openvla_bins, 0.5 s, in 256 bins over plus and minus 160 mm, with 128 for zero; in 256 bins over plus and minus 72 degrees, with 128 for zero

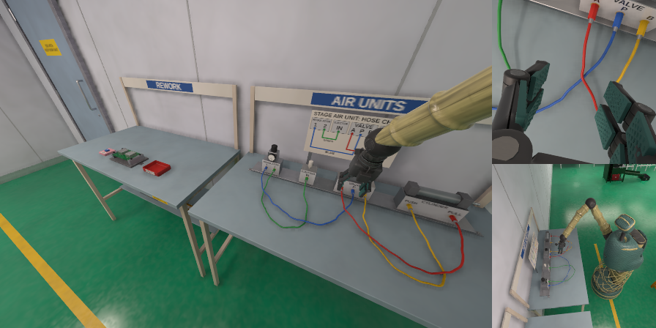R 416 90 649, 8 66 74, 90 28 -34, 65. Base. Camera 600, 0 -84 -54

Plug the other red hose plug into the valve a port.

114 129 96 135 129 126 155 128 128 128
